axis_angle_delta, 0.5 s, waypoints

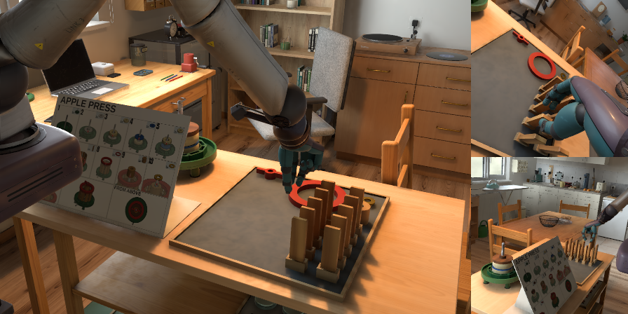R 422 -391 192, 0 1 -100, 100 -3 0, 24, tips 15 27 124, 23 66 126, 6 66 125, -10 40 66, -21 39 59. Base. Camera -425 -663 651, 82 39 -41, 43 -90 1

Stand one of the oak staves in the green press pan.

position: -3.5 -3.5 -2.3; rotation: -1.00 -0.02 0.00 0.6; thumb: 0.0 0.0 0.0; index: 0.1 0.0 0.0; middle: 0.0 0.0 0.0; ring: 0.0 0.0 0.0; little: 0.1 0.0 -0.1
base: 0.0 0.0 0.0
